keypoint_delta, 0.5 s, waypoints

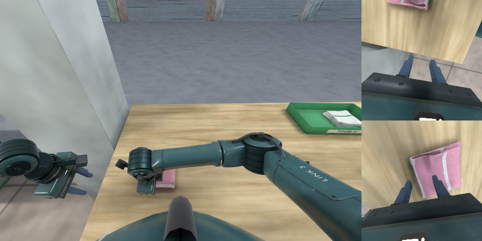R -103 530 246, -1 98 21, 3 -21 98, 53. L -309 461 208, 15 97 18, -1 18 -98, 42. Base. Head 0 42. Camera 1382, 0 67 74, 100 0 0

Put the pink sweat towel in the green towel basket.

R504530505 L500500500500500500500500500 B500500500
